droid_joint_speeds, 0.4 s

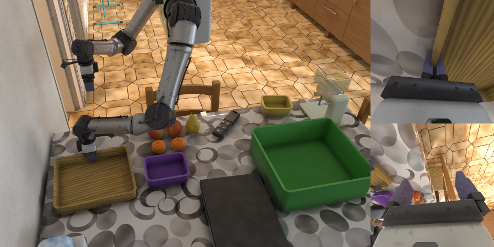R joints 35 1 -50 95 29 -115 57, 447 33 221, 0 0 -100, 0 -100 0, 94. L joints 19 33 -35 79 38 -80 26, 471 324 25, 0 0 -100, -8 100 0, 4. Torso joints 480. Camera 276 1426 1083, -15 -75 -64, -98 20 0

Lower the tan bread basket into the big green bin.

[0.00, 0.00, 0.00, 0.00, 0.00, 0.00, 0.00, 0.00, 0.00, 0.03, 0.01, 0.08, 0.02, -0.06, 0.03, 1.00, 0.000]
